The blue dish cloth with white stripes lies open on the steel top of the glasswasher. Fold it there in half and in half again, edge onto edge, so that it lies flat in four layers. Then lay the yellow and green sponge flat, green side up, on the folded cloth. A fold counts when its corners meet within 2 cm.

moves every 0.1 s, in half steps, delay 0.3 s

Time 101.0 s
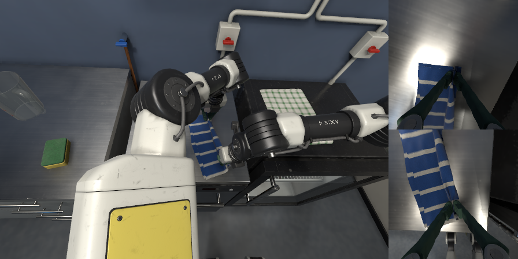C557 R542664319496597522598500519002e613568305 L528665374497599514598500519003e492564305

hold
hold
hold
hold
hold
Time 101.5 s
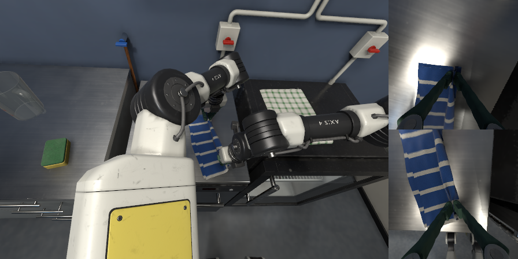C557 R542664319496597522598500519002e613568305 L528665374497599514598500519003e492564305

hold
hold
hold
hold
hold
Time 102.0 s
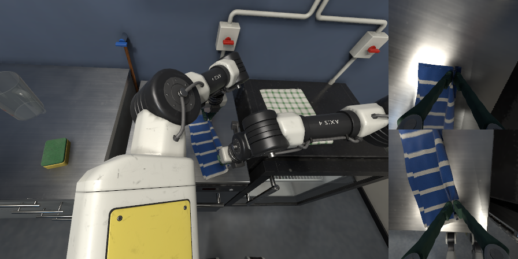C557 R542664319496597522598500519002e613568305 L528665374497599514598500519003e492564305

hold
hold
hold
hold
hold
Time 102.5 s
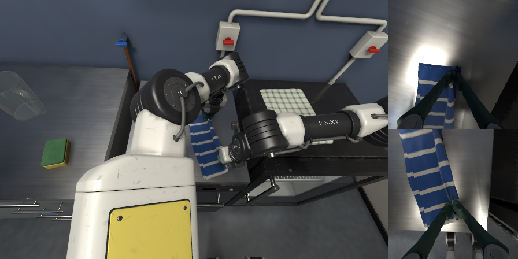C557 R542664319496597522598500519002e613568305 L528665374497599514598500519003e492564305

hold
hold
hold
hold
hold
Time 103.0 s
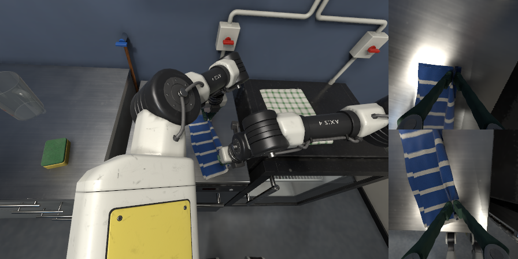C557 R542664319496597522598500519002e613568305 L528665374497599514598500519003e492564305

hold
hold
hold
hold
hold
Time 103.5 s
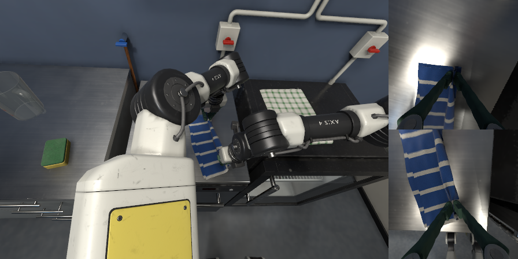C557 R542664319496597522598500519002e613568305 L528665374497599514598500519003e492564305

hold
hold
hold
hold
hold
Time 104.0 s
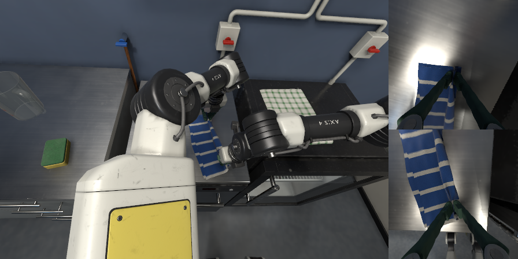C557 R542664319496597522598500519002e613568305 L528665374497599514598500519003e492564305

hold
hold
hold
hold
hold
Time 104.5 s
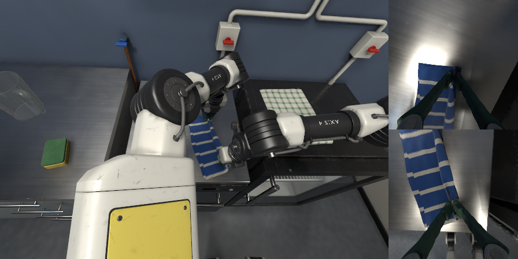C557 R542664319496597522598500519002e613568305 L528665374497599514598500519003e492564305

hold
hold
hold
hold
hold
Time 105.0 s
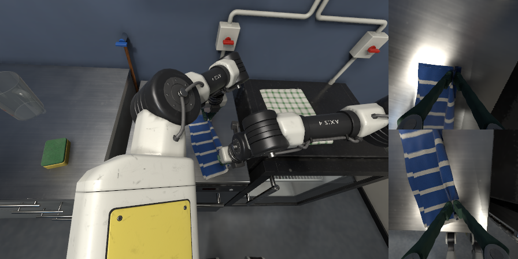C557 R542664319496597522598500519002e613568305 L528665374497599514598500519003e492564305

hold
hold
hold
hold
hold
